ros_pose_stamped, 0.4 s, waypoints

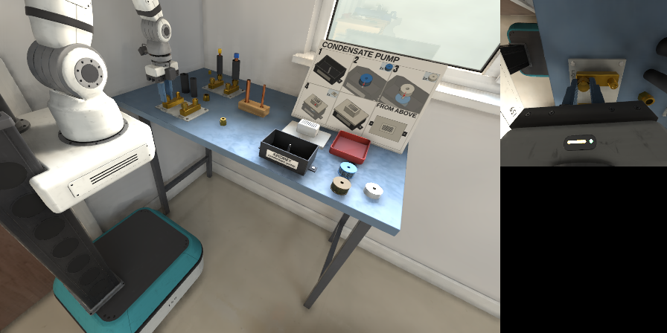R 356 58 845, 0 0 -100, 99 11 0, 21. Camera -177 -624 1222, 67 36 -64, 54 -84 9
pose: {position: {x: 0.3560, y: 0.0576, z: 0.8453}, orientation: {x: -0.667, y: -0.745, z: -0.002, w: 0.002}}
gripper: {position: 0.0214}

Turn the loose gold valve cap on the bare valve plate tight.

pose: {position: {x: 0.3561, y: 0.0567, z: 0.8451}, orientation: {x: -0.668, y: -0.745, z: -0.002, w: 0.002}}
gripper: {position: 0.0344}
